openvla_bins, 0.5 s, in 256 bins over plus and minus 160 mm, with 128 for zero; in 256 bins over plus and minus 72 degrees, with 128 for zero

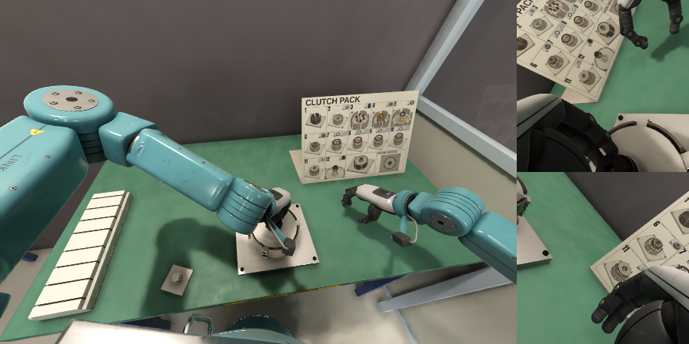R 283 115 543, -5 59 80, -43 -74 52, 40, tips 15 19 124, 23 74 125, 7 74 125. L 45 124 486, -1 68 74, -53 62 -58, 27, tips 15 -24 124, 24 -65 125, 6 -67 126. Base. Camera 545, 0 -68 -74

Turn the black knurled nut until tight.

128 128 128 128 128 128 107 128 128 128 128 128 128 128 128 128 128 131 127 128 185 189 33 128 128 128 128 128 128 128 128 128 128 128 128
